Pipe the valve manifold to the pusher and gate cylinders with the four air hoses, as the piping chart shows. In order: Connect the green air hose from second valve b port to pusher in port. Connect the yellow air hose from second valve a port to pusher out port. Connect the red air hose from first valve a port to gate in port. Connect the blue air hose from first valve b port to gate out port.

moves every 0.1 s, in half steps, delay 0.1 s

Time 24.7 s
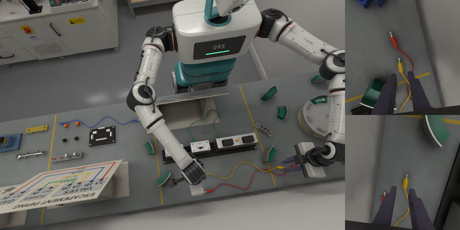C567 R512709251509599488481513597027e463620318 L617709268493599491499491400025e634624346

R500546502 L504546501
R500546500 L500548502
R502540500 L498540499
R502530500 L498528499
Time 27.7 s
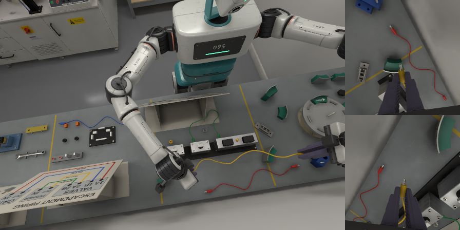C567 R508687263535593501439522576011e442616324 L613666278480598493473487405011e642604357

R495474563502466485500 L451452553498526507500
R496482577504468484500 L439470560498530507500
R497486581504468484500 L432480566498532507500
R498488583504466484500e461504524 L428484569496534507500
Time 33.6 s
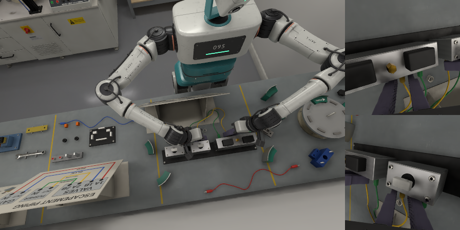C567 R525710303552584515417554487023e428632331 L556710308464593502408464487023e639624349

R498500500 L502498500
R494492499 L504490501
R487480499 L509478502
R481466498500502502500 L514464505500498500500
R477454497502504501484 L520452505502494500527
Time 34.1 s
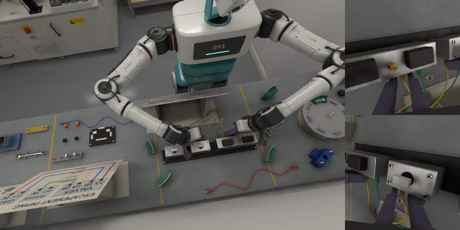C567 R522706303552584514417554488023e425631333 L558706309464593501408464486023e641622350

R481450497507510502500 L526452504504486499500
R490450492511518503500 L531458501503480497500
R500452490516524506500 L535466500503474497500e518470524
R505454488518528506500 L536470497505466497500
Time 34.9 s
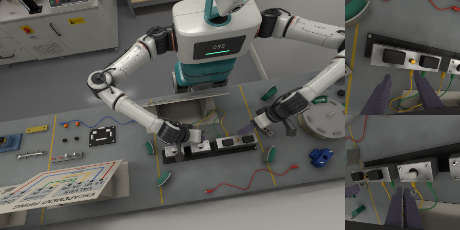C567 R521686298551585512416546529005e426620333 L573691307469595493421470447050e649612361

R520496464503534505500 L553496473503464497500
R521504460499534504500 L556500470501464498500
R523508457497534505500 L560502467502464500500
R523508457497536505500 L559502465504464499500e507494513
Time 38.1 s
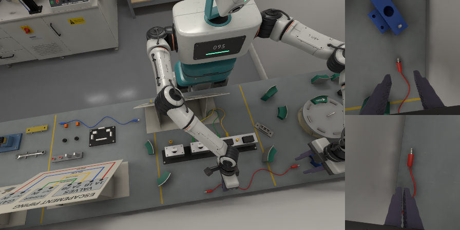C567 R547717243509589455487546588005e487628318 L635705269497599485524486404050e643622352

R499518506502500501500
R498510517509500502500
R495504530517500502500
R492504541525500502500
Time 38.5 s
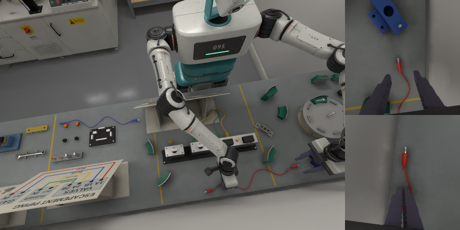C567 R546720248507593464487537592005e488630318 L635705269496599485524486404050e643622352

R491504547528498504500
R491500546526498504500
R490486533519500503500
R488472519515502502540
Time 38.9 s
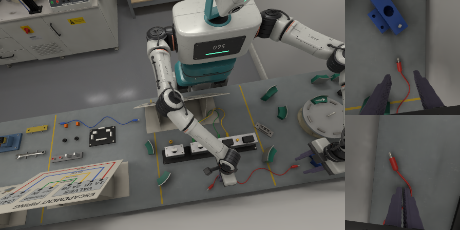C567 R544719256505598479485522596005e487630317 L635705269496599485524486404050e643622352

R477462506510504500540
R464458496508506498540
R453456491507508496540
R448458490507508496535
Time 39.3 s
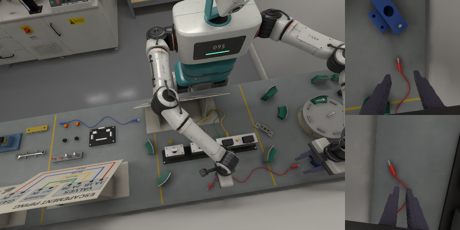C567 R535709256506599485491515598045e480625317 L635705269496599485524486404050e643622352

R453468493505506497500
R466478496503506497500
R483488498
hold
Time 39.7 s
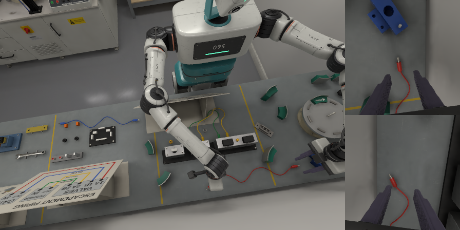C567 R529705255508599487494513599050e473623317 L635705269496599485524486404050e643622352

hold
R500500500
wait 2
R501504496496496499460
R502506491490490500460
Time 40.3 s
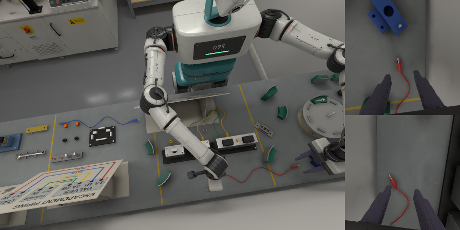C567 R529705255508599487494514599050e473623317 L635705269496599485524486404050e643622352

R502510485484482500460
R504512483480478501500
R503514481477476499500
R505514480475476500476
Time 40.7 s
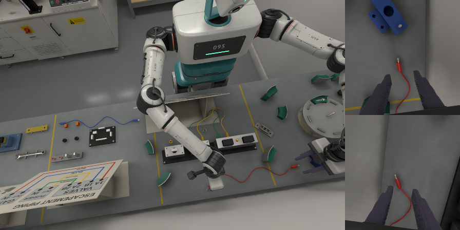C567 R530708251510596475480526594020e469622317 L635705269496599485524486404050e643622352

R506514482475476500500
R508512482477476499500
R508512482477478499500
R506514482477478499500
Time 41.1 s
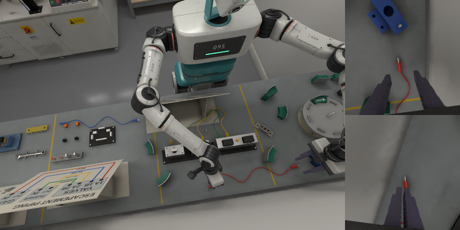C567 R531710247516590460464543583004e465622317 L635705269496599485524486404050e643622352

R506518482482482500500e498506499
R508524484488488501500e506512499
R510528483494494499500e514520497
R508530482
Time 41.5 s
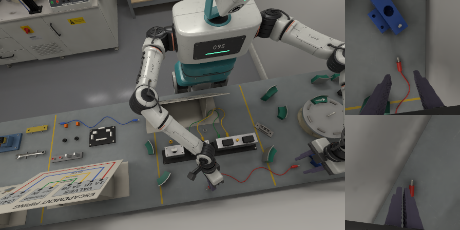C567 R533715243521585452454552572004e466625317 L635705269496599485524486404050e643622352

R505524486502502500500
R502516493504504501500
R495510503509512502500
R489506513515520502500
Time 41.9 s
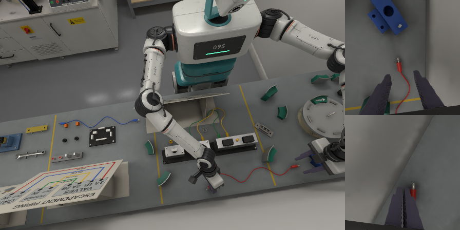C567 R533720241518587454457549576004e469629316 L635705269497599485524486404050e643622352

R486504518522526505500
R487504522524528504500
R488504526523526503500
R486502528525526500500
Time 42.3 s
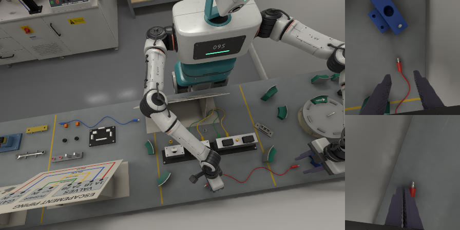C567 R531720245509593465471536589004e474630316 L635705269496599485524486404050e643622352

R490498525523524501500
R493492520520522499500
R495476514516514498500
R498460509512506499540
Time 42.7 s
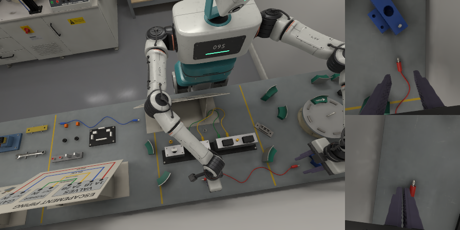C567 R529719250505598480487521597004e476630316 L635705269496599485524486404050e643622352

R503448512508502498540 L500500500
R507446519507500496540
R505454521507498496540
R504466517505498497500
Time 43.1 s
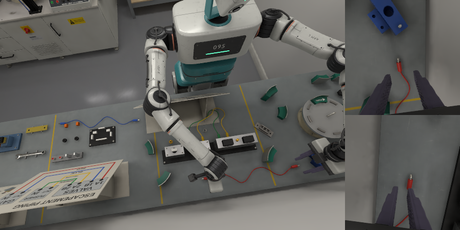C567 R530708254507599486489515598042e474624316 L635705269496599485524486404050e643622352

R502484510
R501496504
R500500500
hold
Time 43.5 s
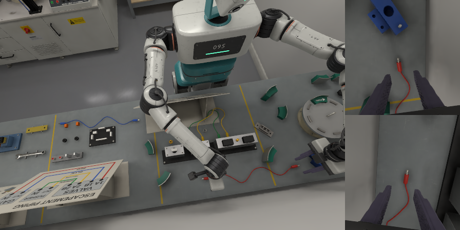C567 R530705255508599488488513598050e473623317 L635705269496599485524486404050e643622352

hold
hold
R498514500500500500477 L500514500500500500477
R494530501 L500528500
R490546500 L500544502
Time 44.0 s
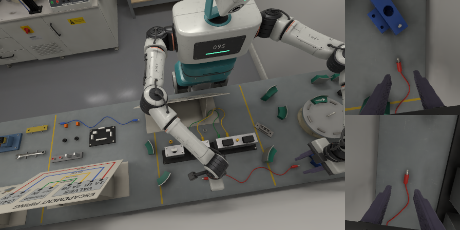C567 R530707256508599488488513598049e473625316 L635707269496599485524486404050e643623352

R489552498 L500552502
R493552498 L500552500
R498544499 L499544496
R501532498 L499532496
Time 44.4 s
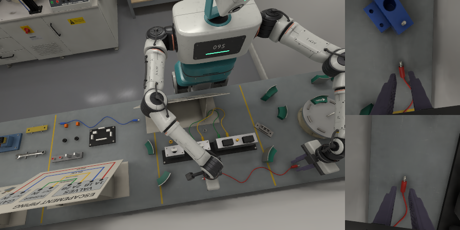C567 R528718255508599488488513598027e473631316 L635718269496599485524486404027e642629350

R501520498 L499520496
hold
R502506500
hold
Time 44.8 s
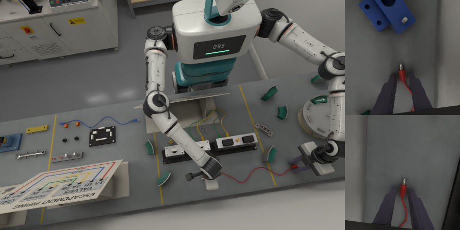C567 R528721255508599488488513598027e474632316 L635721269497599485524486404027e641630350

R502506500500500500473 L500508500500500500473
Le495494497
Re502496500
hold
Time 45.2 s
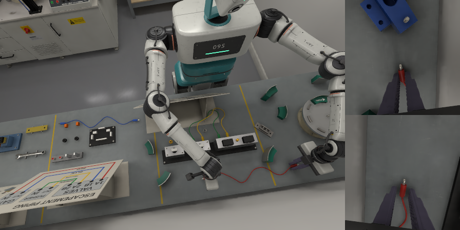C567 R528721255508599488488513598017e475632316 L635721269497599485524486404011e640629349

hold
hold
hold
hold
hold
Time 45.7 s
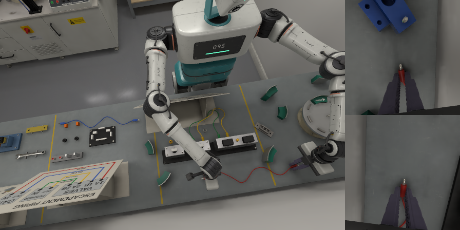C567 R528721255508599488488513598011e475632316 L635721269496599484524486404011e640629349

hold
R500494498 L500494498
R500480498 L500480498
R498458500501498498500 L500458498
R495438505503496495500 L500438498498502500500
R485426508506488490500 L498426499494506499500
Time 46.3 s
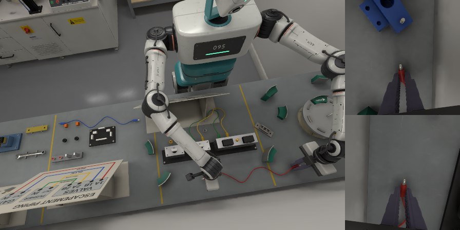C567 R528715255509599488487513598011e471627316 L635715268497599484524486404011e642625351

R479420513506482484500 L495418495491508498500
R472416519509478479500 L494412493489510498500
R466414523511474479500 L490412494487510499500
R465422525511472479500 L488418501489512498500
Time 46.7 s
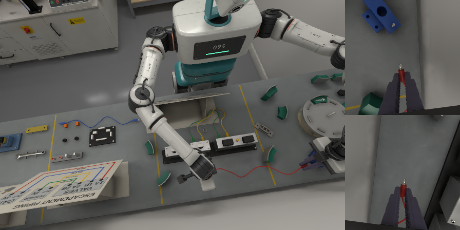C567 R522694259525597497473510596011e457621319 L633694267496597476517476404011e646615357

R464434531509470479500 L480426511492516500500
R459454541507470480500 L464442529494522501500
R455472550506470482500 L450458549496528501500
R452488557506468482500 L441468564499532502500
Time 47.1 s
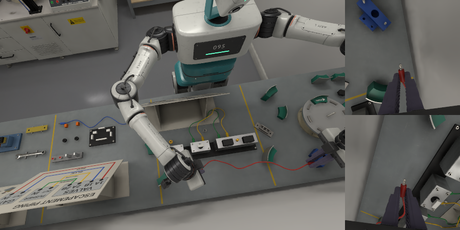C567 R513684268539592509453511588011e443621323 L626681273492595471501471404011e651609365

R451494559504468483500e439510527 L437474571499532504500
R451498559504468483500 L436476573501532504500e523488542
R449496562504468483500 L436476573501534504500e517490535
R447498562504468484500 L434476574503534505500e516496531
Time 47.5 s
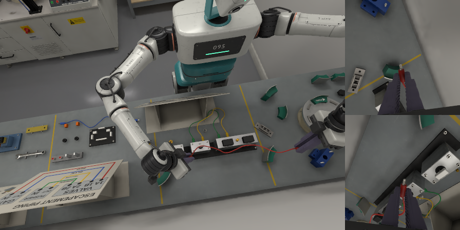C567 R503683280546586520437516576011e429624330 L614675287484595472481470407011e657607374

R449498560504468484500 L436478573503534505500e513496528
R456502554504466484500 L440484568501534504500
R460508547502466485500 L445494561499534504500
R466514537501466485500 L453506553499534504500
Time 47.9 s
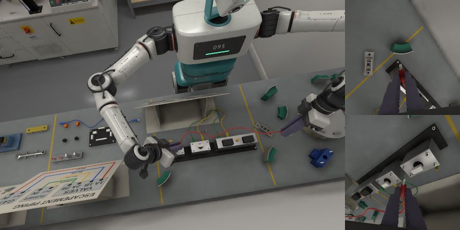C567 R492683293550579535421525556011e422628336 L599671304474594478456468416011e660607380

R473520531501466487500 L461518544499534502500
R478524526501466487500 L464524540499534502500
R479524522499466488500 L466528537497532505500
R478526520497468488500 L467530535497532505500
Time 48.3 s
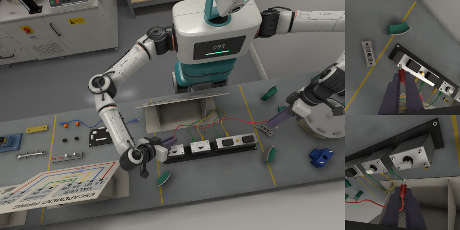C567 R486688300547574548412534534011e422632335 L591676313467593484437466431011e662611382

R478528520493470489500 L469532532497534503500
R481530515485476491500 L473540525496534501500
R486534510480482493500 L479550515496532501500e496512484
R489538505472490495500 L483560506498530500500
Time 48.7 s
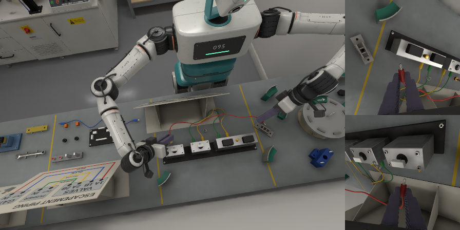C567 R483693303544575550411542516011e420635337 L585683319463592489423463448011e662614380

R490542502468494494500 L485566499496530501500
R492540500466496494500 L485568498496532501500
R492538500466498494500 L485566498496530499500
R492536500466498494500 L487564499496528499500
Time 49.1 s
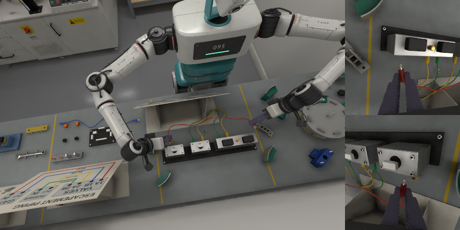C567 R480703303545584530412548498011e412636347 L581700319461592497412462471011e659620372

R494532499469496493500 L489560498496526499500e487520472
R496524501476498496500 L491544498498520499500e486512475
R496516501485498498500e485494522 L494528499498512500500e492510485
L498514500498506500500
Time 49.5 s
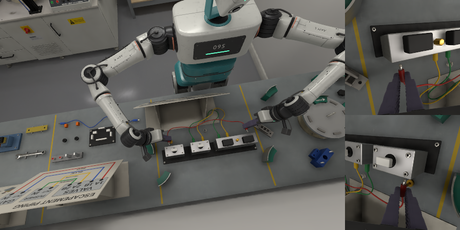C567 R479709303547587515414549488011e406636355 L580709319461592501409462485011e657624367

hold
R500500500500500500500
hold
R500500500
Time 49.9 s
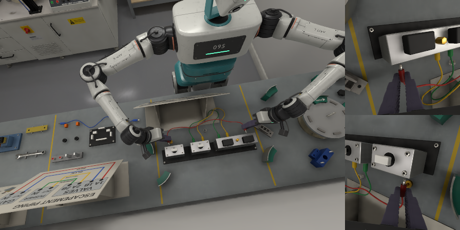C567 R479709303548587514414550487011e406636355 L579710319461592501409462487011e657624367

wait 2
R500502498 L501498498
R500504498 L501498496
R499504496 L501498496
R499504494 L503498495
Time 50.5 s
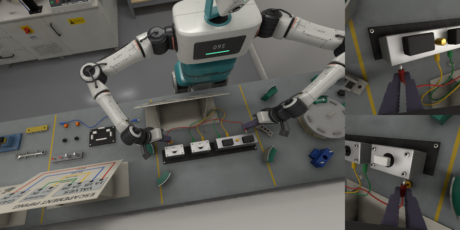C567 R479710303548587514414550487011e406636355 L580710318461592501409462487011e656624367

R500504492 L502498491
R502502489 L501500487
R501500487 L503502487
R502500485 L504500484
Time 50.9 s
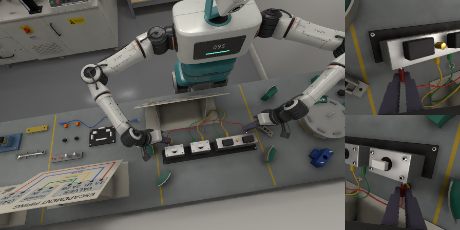C567 R479710301548587515414550487011e408636353 L580710316461592501409462487011e656624366

R503500481 L503500481
R502500473498502500500 L503498470
R505500468 L504498466
R505500468 L504498466
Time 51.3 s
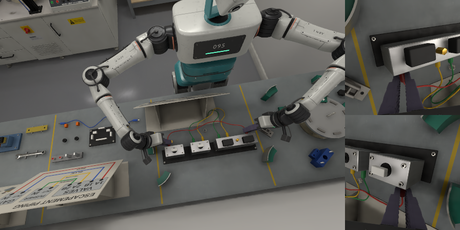C567 R480710298547587516414549487011e410637350 L581710313461592504408462486011e654625364

R503500468 L504498466
R504500472
hold
hold
R501500485 L502498483
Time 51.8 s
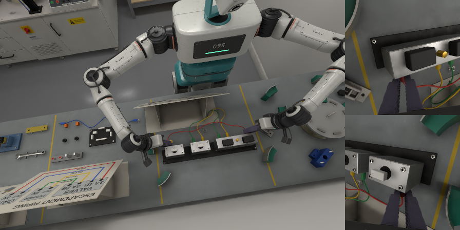C567 R480710297547587516414549487011e410637349 L581710312461592504408462486011e653625363

R500500492 L502498489
R500500498 L500498498
R497500505 L499498504
hold
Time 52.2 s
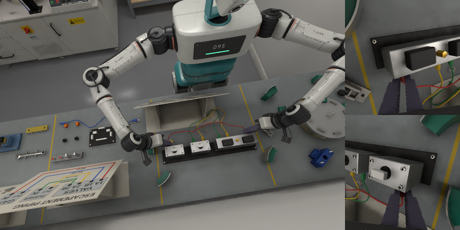C567 R480710297548587514414549487011e409637351 L581710312461592502409462486011e655625364

hold
R500500500 L500498500
R501500496500500500512 L501498496500500500512
hold
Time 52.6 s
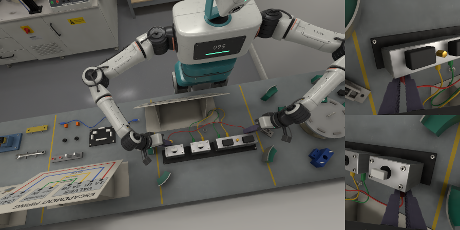C567 R480710297548587514414549487011e409637351 L581710312461592502409462486011e655625364

L501498496500500500500
hold
L500500498
R500500498
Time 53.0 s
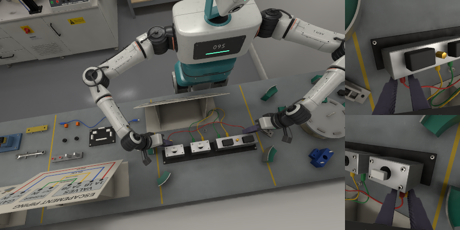C567 R480710297548587514414550487023e409637350 L581710312461592502409462486023e654625364

L500500502
R494490499 L505490503
R488478501 L509478502
R479460497500502500500 L511460503500498500500e508480515
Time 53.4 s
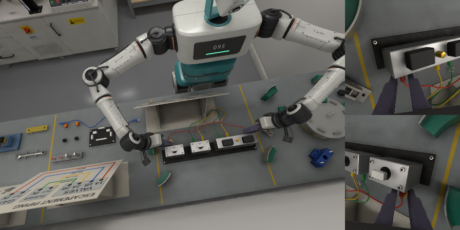C567 R478707297548587513414550487023e409636351 L582707312461592502409462486023e655624365

R471446493502506501527 L513446503500494498527e509468520
R467434481503512503500 L503438495500486498500
R464426472503520503500 L489434488499478496500
R464420462503528505500 L477430483497470495500
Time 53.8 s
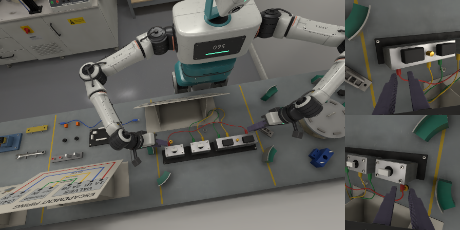C567 R472694293548587510412548496049e407633354 L582694311463593497410463477038e656617368

R464416455504534507500e503472497 L469430481497466495500
R466416453504536507500e506468492 L466430478497464495500
R466418453504536507500 L467432475497464495500
R467424457502536508500 L463438476499462494500
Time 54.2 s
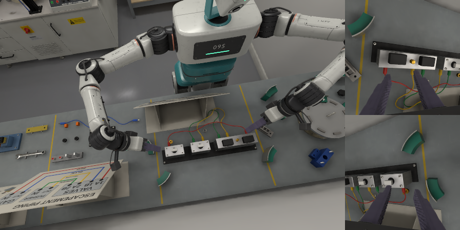C567 R464675283544590500412543521050e408627352 L575679306470594485418466455050e651607366

R469432458502536510500 L461444475501462494500e453444476
R472444460502534510500 L454456472502464493500e441446469
R474452459500536508500 L449466469503464495500e434452465
R476456461500536508500 L449470469505464495500
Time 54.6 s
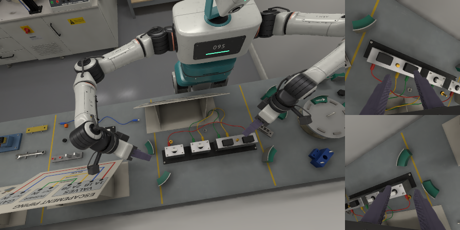C567 R457662274537592490419537545050e411622349 L565669300480596479432471432050e638595359

R474458463500536510500 L449470469505462495500
R474460463500536510500 L445470470505462495500
R474460461500536510500 L447470470502464493500
R474458463500536510500 L447470470502464493500
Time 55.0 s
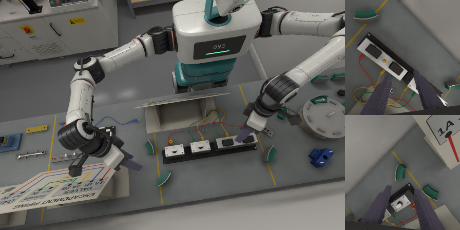C567 R451652264525595481434531569050e415616345 L552661293492597478456477413050e620588352

R475458465500536510500 L449472469504464493500
R475460467500534508500 L450472473505466495500
R478464468500532508500 L453474475503468495500
R482472476499524506500 L464482480501476496500
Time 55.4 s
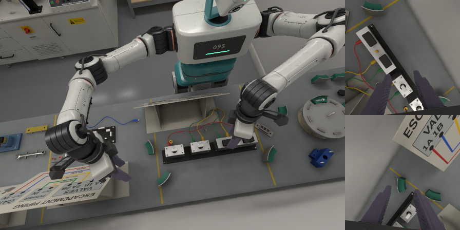C567 R446644258515596478450527583050e421610340 L542656288501598481477482405050e600586348

R488482484499516504500 L478490487501486498500
R494490493 L490494494500492500500
R500498498500502502500
hold
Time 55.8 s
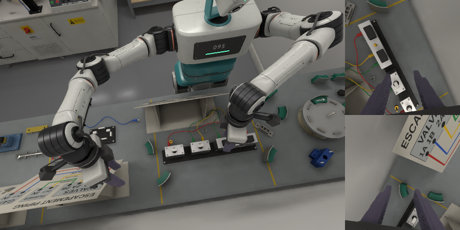C567 R444641256511597477456526586050e424608338 L539654286504598482484482403050e594587347

hold
R500500500
hold
B497500503
B490500511
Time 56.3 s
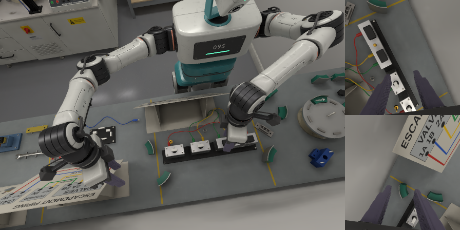C567 R445642256511597477455525586050e424608338 L540654287504598482484482403050e594587348

B479500522
R502496501 B468499534
R503496503 L501498504 B458498545
R502498501 B450497555
